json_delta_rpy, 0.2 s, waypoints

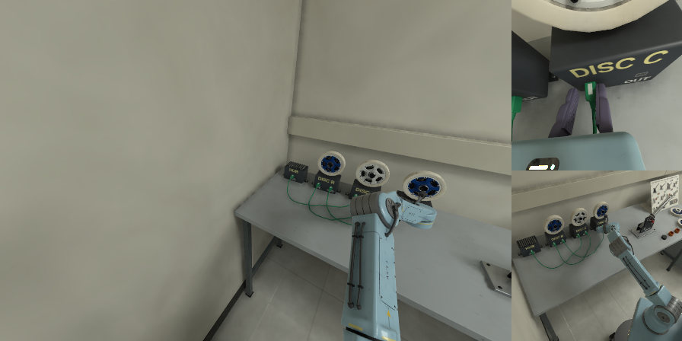R 659 -515 47, 70 -46 -54, -55 -84 0, 27. Base. Camera 30 185 626, 87 1 -50, 1 -100 0

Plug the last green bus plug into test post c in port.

{"arm": {"position": {"x": -2.0, "y": 1.0, "z": 4.0}, "grip": 0.55}, "base": {"forward": 0.1, "left": -0.1, "turn_left": 0.0}}
